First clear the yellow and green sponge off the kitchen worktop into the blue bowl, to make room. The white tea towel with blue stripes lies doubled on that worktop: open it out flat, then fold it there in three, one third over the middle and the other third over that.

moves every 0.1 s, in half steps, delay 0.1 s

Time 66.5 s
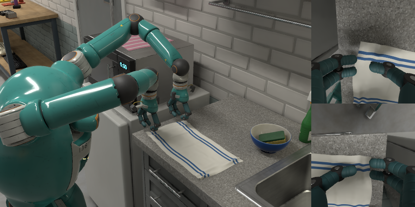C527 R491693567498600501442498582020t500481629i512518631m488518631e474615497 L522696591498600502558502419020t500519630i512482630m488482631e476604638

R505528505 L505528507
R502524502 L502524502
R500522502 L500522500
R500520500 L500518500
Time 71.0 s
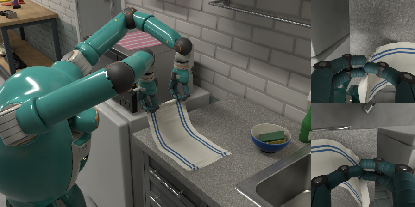C527 R491673567504600508442495581000t500491628i512503630m488504630e472603490 L521674591491600500558505418000t500509628i512497630m488498630e471597639

R502496498500500500500
hold
R500502500
hold
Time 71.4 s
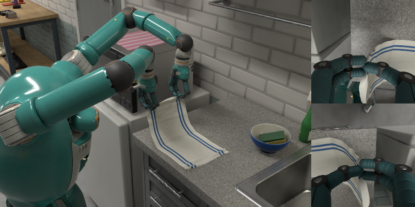C527 R491669567504599509442495581000t500491628i512502630m488504630e471602489 L521671591489599499558505418000t500509629i512497630m488498630e471597639

hold
R500504502
L500504500
hold
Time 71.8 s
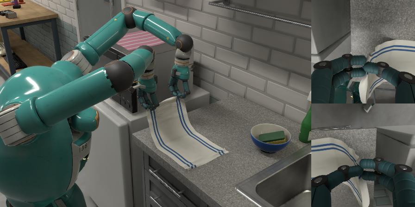C527 R491670567504599509442495581000t500491628i512502630m488504630e471602489 L521671591489599499558505418000t500509629i512497630m488498630e471597639

hold
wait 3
R503512494501500504500 L503512494504500499500
R509526485503500509500 L509526485509500497500
R518542471503500515500 L516544470516500499500
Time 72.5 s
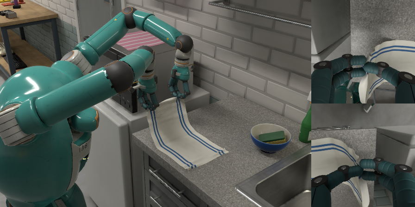C527 R491671567503600510442494581000t500491628i512502630m488504630e472603489 L521672591490599500558506418000t500509629i512497630m488498630e472597639

R526552458507500519500 L524554458520500500500
R532554447511500518500 L532554447522500504500
R535548441516498515500 L537548440519500506500
R535542439516498513500 L538542436519500509500
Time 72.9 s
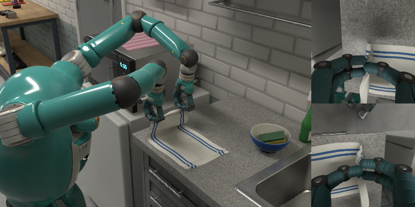C527 R496681559491599514443483581000t500491628i512502630m488504630e476613481 L526682583489598513557517420000t500509629i512497630m488498630e483599625

R537540440516500513500 L538540436518500511500
R535540443516500511500 L535540441516500511500
R531540451516500511500 L531540451515500509500
R528540460515500509500 L528540460515502509500
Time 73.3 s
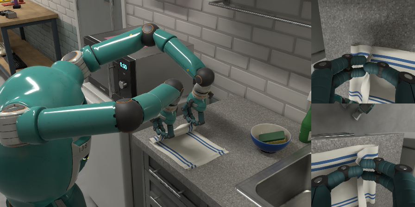C527 R503690546481595526445468577000t500491628i512502630m488504630e478624467 L534691570481594526555533423000t500509629i512497630m488498630e494607602

R523540465513502508500 L524538466513502508500
R517534475511502508500 L519534473511500506500
R513526482507500505500 L514524480508500503500
R506514491 L506514491504500501500
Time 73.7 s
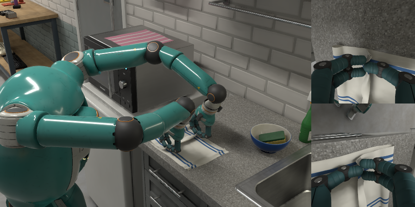C527 R508698539475590535448456574000t500491628i512502630m488504630e478633460 L539699563474590535552544427000t500509629i512497630m488498630e498620585

R501504496502500500500
R500500500
hold
hold
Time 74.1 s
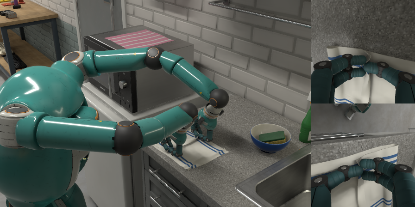C527 R509699538474589537448454573000t500491628i512503630m488504630e477635459 L539701562474589537552545427000t500509629i512497630m488498630e498622582

hold
L502498500
R500498500
L500498500
hold
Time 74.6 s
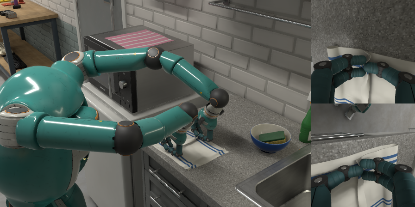C527 R509699538474589537448455573000t500491628i512503630m488504630e477635459 L540701562474589537552545427000t500509629i512497630m488498630e498622582

hold
hold
R500500500496500499500i500496497 L500500500498500500500t500495497i500505497m500503498
R500500500492500497500t500502499i500501499m500501499 L500500500492500497500t500498499i500500499m500499499
R500500502487500492500t500498501i500507500m500506501 L500500500487500492500t500502500i500493500m500493500
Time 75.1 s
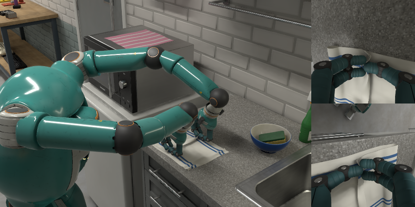C527 R509699538474589537449455573000t500491628i512503630m488504630e478635459 L539701562474589537552545427000t500509629i512497630m488498630e498622583

R498502502484500489500t500497501i500508501m500506501 L500502502484500489500t500502501m500492501e497470538
R498502500482500487500t500492501i500512500m500510501 L500502502482500489500t500507501i500488500m500488501
R500502500482500487500t500496501i500506501m500505501 L500500500482500489500t500504501i500494501m500494501
R500502500482500489500t500493500i500507500m500507500 L498502498482500487500t500507500i500492500m500493500
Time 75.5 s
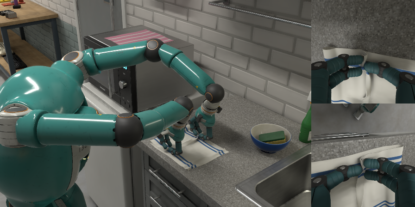C527 R509699537481595526445468577005t500488629i512510631m488510631e478630462 L540701562481595526555532423004t500512629i512490630m488490630e497616590

R500500500482498489500t500497500i500503500m500503500 L500500498480500486500t500503500i500497500m500497500
R503500494480500486500t500496500i500504500m500505500 L503500496480500486500t500504500i500496500m500496500
R508500491480500486500m500503500 L506500491480500488500
R511502484480500486500 L513500482480500486500
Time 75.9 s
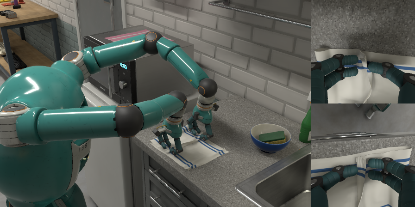C527 R510699537490599513443484581016t500482629i512516631m488516631e478624467 L540701561491599513557516420016t500517629i512484630m488484631e496612600

R516502477480500486500 L516502477480500486500
R517500475480500486500 L517500475480500486500
R517496475480500486500 L517496475482500489500
R519484473487500492500 L519484473487500492500
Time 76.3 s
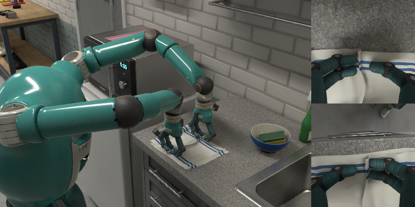C527 R513700532501600498442502582019t500481629i512518631m488518631e478620470 L544701556501600498558498419019t500519629i512482631m488482631e495612606

R522474469 L522472469
R534462459507500505500 L534460457508500503500
R542454449514500511500 L544456447516500511500
R546466439515500509500 L546466437513500508500
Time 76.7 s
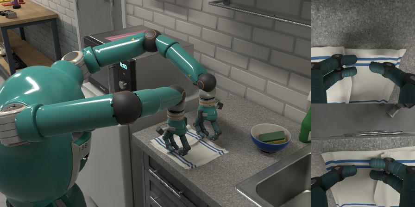C527 R518694525503600495442506581019t500481629i512518631m488518631e477617468 L549696549504600495558494419019t500519629i512482631m488482631e496612600

R546484439 L544482437507500505500
R535496453502500502500 L535492451
R522498469 L524498470
R511500486500500500500 L513498486
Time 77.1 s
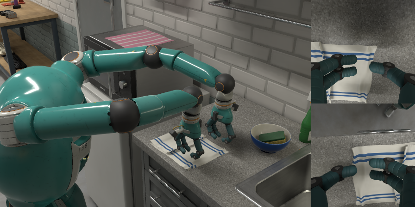C527 R527690515499600501442498582019t500481629i512518631m488518631e476618461 L557691538498600501558502419019t500519629i512482631m488482631e497621577

L505498495500500498500
R500500500
hold
L500502500
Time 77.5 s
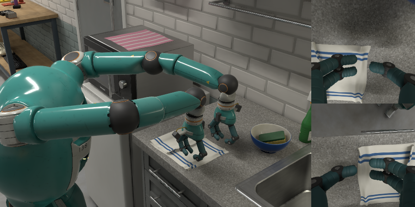C527 R529689512498600502442498582020t500481629i512518631m488518631e476619460 L560691535498600502558502419019t500519629i512482631m488482631e496623572

R500508500 L500510500
R498518498 L500520500
R497530495 L500532498
R495536493 L500538498
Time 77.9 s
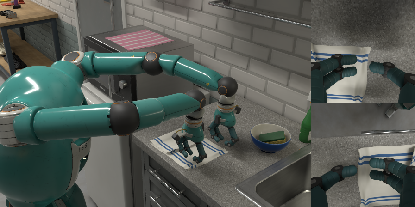C527 R529692511498600502442498582020t500481629i512518631m488518631e476620460 L560694535499600502558502419019t500519629i512482631m488482631e497624572

R497536495 L500536498
R498530498 L500530500
R498522500 L500524500
R498520500 L500520498
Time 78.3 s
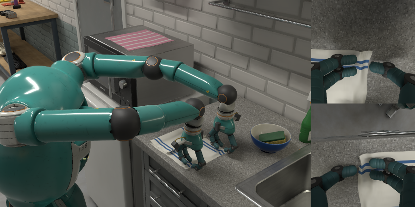C527 R528698510498600501442498582020t500481629i512518631m488518631e477623459 L559701535499600502558502419019t500519629i512482631m488482631e497629572

R500520500 L500518498
R500516500 L502516500
R500510500 L502510500
R500510500 L500508500
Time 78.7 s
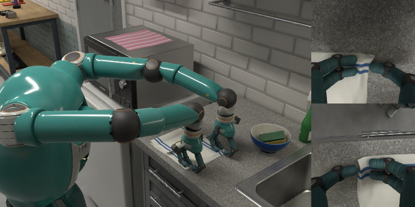C527 R528702510499600502442498582019t500481629i512517630m488518630e477625459 L560704535499600502558502419019t500519629i512483630m488483630e497631571

Ri500501501
Li500499501m500499501
Rt500503501i500499501m500498501 Lt500497501i500501501m500501501
Rt500505501i500496501m500496501 Lt500495501i500504501m500504501
Rm500496501
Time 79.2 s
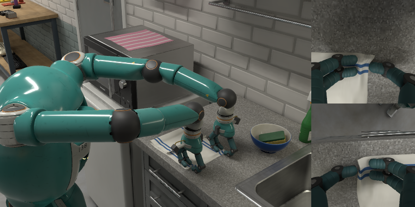C527 R528702511499600502442498582017t500482629i512517630m488517630e477625459 L559704535499600502558502419016t500517629i512483630m488484630e497631570

Rt500503501i500496501m500496501 Lt500497501i500504501m500504501
Rt500502501i500496501m500496501 Lt500498501i500504501m500504501
Rt500502501i500496501m500496501 Lt500498501i500504501m500504501
Rt500503501i500496501m500496501 Lt500497501i500504501m500504501
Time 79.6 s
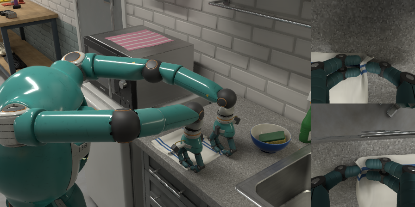C527 R528702511499600502442498582008t500486629i512512629m488512630e477625459 L559704535499600502558502419007t500513629i512488630m488488630e497631570

Rt500503501i500496501m500496501 Lt500497501i500504501m500504501
Rt500503501i500496501m500496501 Lt500497501i500504501m500504501
Rt500504501i500496501m500496501 Lt500496501i500504501m500504501
Ri500496501m500496500 Lt500501500i500505500m500504500
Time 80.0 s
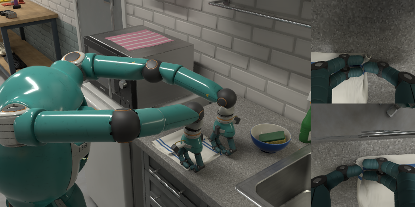C527 R528702511499600502442498582001t500489629i512507630m488507630e477625459 L560704535499600502558502419000t500510630i512493631m488493630e497631570

Rt500502500i500496501m500495500 Li500501500m500505501
Rt500499500i500496501m500495500 Lm500505500
Ri500498501m500495500 Li500501500m500502501
Rt500503498i500499499m500499499 Lt500497498i500502499m500500499
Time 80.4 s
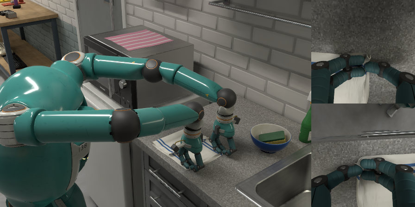C527 R528702511499600502442498582000t500490630i512503630m488504630e477625459 L559704535499600502558502419000t500512630i512494630m488497630e497631571

Rt500506497i500498498m500498498 Lt500494497i500504498m500501498
Rt500508496i500497498m500497497 Lt500492496i500505497m500503498
Lt500493497i500505498
hold
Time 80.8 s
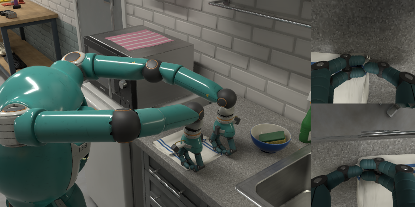C527 R528702511499600502442498582000t500490628i512503629m488504629e477625459 L560704535499600501558502419000t500510629i512495629m488497629e497631571

R500498500 L500496502
R498486502 L497482504
R497466508498500500500 L494462509498500500500
R494448513496500497500 L488446512496500497500i500504498
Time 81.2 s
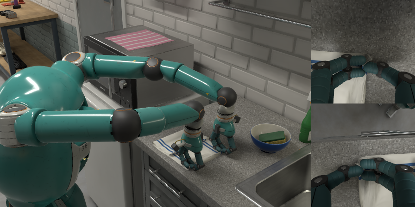C527 R528701511498600501442498582000t500491629i512503629m488504630e477624459 L559703535499600502558502419000t500509629i512496629m488497629e497630572

R486442524491500494500 L482442523491500494500m500504498
R478444533485500491500 L476446534485500491500e496422599
R469452545482500489500 L467452545482500489500
R462460552482500489500 L458460553482500489500
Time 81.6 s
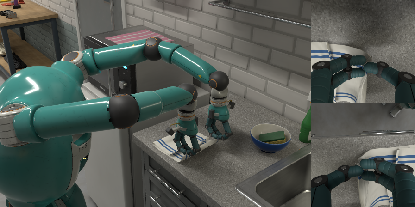C527 R525687516504600493442508581000t500491629i512503630m488504630e476616462 L556689540505600494558492419000t500509629i512496629m488497629e497615588

R457474559484500489500 L453476559483500491500
R452492561487500492500 L450496562487500494500
R450506562491500494500 L448512564491502496500
R452512561492500497500 L450514564492502497500
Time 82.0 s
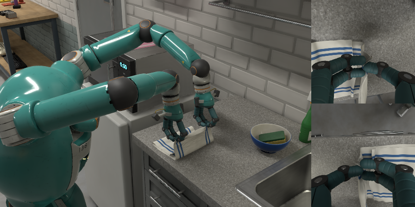C527 R515683528512598482444521580000t500491629i512503630m488504630e475608473 L546685553513598483557478421000t500509629i512496629m488497629e490604612

R455518559492500497500 L453518559492500497500
R458524553493500495500 L456526553492500497500
R465530547493500495500 L463534546492500497500
R471536537494500497500 L472536540492500497500
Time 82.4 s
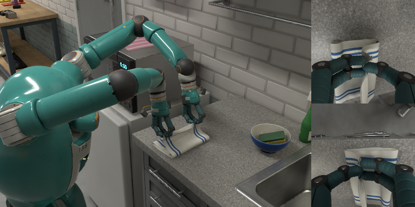C527 R506686539515596477444527579000t500491629i512503630m488504630e474607485 L537688563516596478556473422000t500509629i512496629m488497629e482603629

R476538532494500497500 L478538533494500497500e479508535
R481538529495500495500 L479540529494500497500t500494497e482510529
R483534525495500495500 L484534523494500497500e488512522
R486530520496500497500 L488530520494500497500
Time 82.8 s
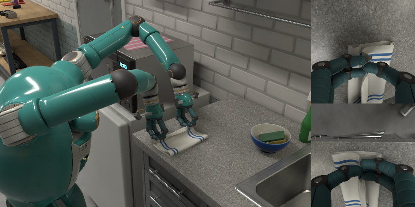C527 R501694547519594472446534577000t500491629i512503630m488504630e473611495 L531697571520594473555466424000t500509629i512496629m488497629e477606638

R492520513 L492520513
R497506504498498500500 Li500505498
L500502500
R498502500500500500500
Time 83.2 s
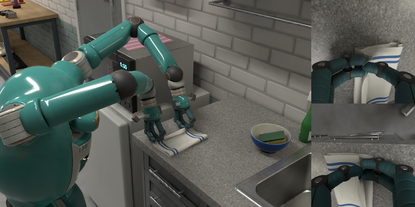C527 R499698549520593471445536576000t500491629i512503630m488504630e473613499 L529700573521593471554464424000t500509629i512496630m488497629e476607641

hold
L500500500
hold
R500500500502500500500t500505497i500497498m500497498 L500500500502500500500t500495497i500503498m500503499
R502500500506500503500t500503499i500500499m500499500 L500500500506500503500t500497499i500501500m500500499
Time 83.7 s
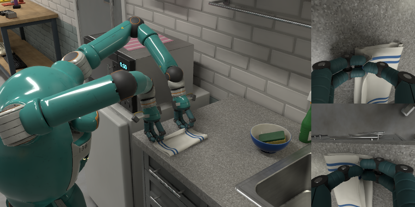C527 R499698549520593471446536576000t500491629i512503630m488504630e473613499 L529700573521593471555464424000t500509629i512496630m488497629e476608641

R502500498511500508500t500495500i500509501m500508501 L502502498511500508500t500505500i500492501m500491501
R500500498516500511500t500497501i500508501m500507501 L503502496516500511500t500504500i500493501m500492501
R500500498520500514500t500492500i500513501m500512500 L503502494520500514500t500508500i500488500m500488501
R500502498521500516500t500492500m500510500 L503500494521500516500t500508500i500490500m500490500
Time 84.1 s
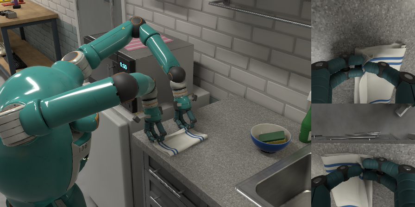C527 R499698549516596478444527578003t500489629i512509630m488509630e474614495 L529700573516596478556473422003t500511629i512491631m488491630e479607637

R497502506522500514500m500507500 L497500504522500514500i500493500m500493500
R489500516520500514500 L489502516520500514500
R483498525518500513500 L483502525518500513500
R483500527518500513500 L481502529518500513500
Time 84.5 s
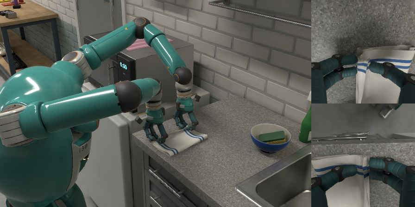C527 R498698550506599491442511581019t500481629i512517630m488517630e476617487 L529700574506599491558489419019t500519629i512483631m488483630e483606630

R483500527518500511500t500500501 L481500527518500511500
R481498525516500511500 L483496525518500511500
R482482523513500508500 L485482526513500508500
R482464521i500501500m500501500 L488464524i500499500m500499500
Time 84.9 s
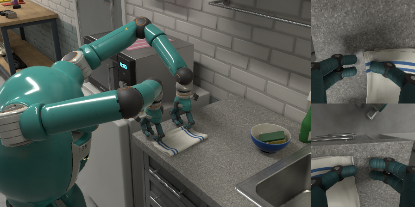C527 R493698557496600505442493581020t500481630i512518631m488518631e477621484 L524700581496600506558507419020t500519629i512482631m488482630e484605627

R477440512t500491500i500509500m500509500 L490442523t500509501i500491500m500491500e474472522
R468424498498500500500t500485501i500515501m500515501 L497424518498500500500t500515502i500485501m500485501e469468523
R462416483494500497500 L500416510494500497500e467470525
R456418474492500497500 L503418505493500495500t500508501
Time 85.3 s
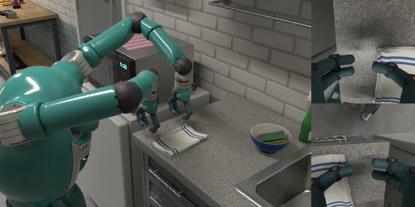C527 R488686559494600508442490581033t500474630i512524631m488525631e476614483 L522688585494600507558509419034t500526630i512476631m488475631e479599632

R456424472491500494500 L501426504493500495500
R458430472491500494500 L502432502493500495500
R467444478492500497500 L502446502494500497500
R479464484 L502464500496500497500
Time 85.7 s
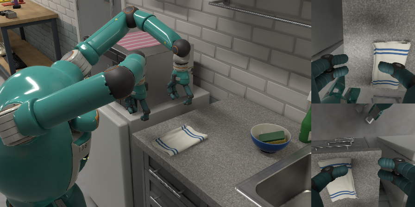C527 R479670553499600502442498581050t500466631i512532631m488533631e472600479 L523672586499600502558502419050t500534631i512467632m488467631e472595637

R489482492498500500500 L502482500
hold
L500498500
hold
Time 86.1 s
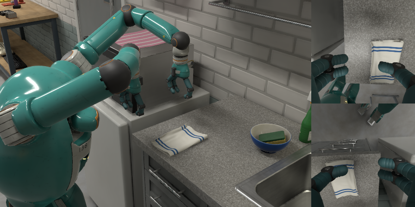C527 R476664551500600500442500581050t500466631i512533631m488533631e470597477 L523667586500600500558500419050t500534631i512467632m488467631e471594638

hold
hold
hold
L500502500
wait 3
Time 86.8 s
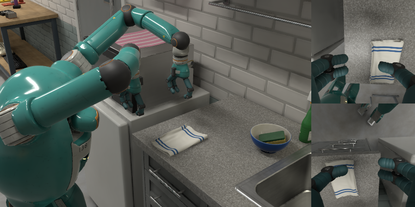C527 R476664551500600500442500581050t500466631i512533631m488533631e470597477 L523667586500600500558500419050t500534631i512467632m488467631e471594638

hold
hold
hold
hold
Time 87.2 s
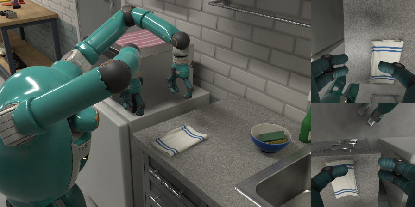C527 R476664551500600500442500581050t500466631i512533631m488533631e470597477 L523667586500600500558500419050t500534631i512467632m488467631e471594638

hold
hold
hold
hold
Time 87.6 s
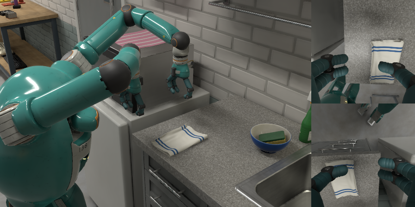C527 R476664551500600500442500581050t500466631i512533631m488533631e470597477 L523667586500600500558500419050t500534631i512467632m488467631e471594638

done
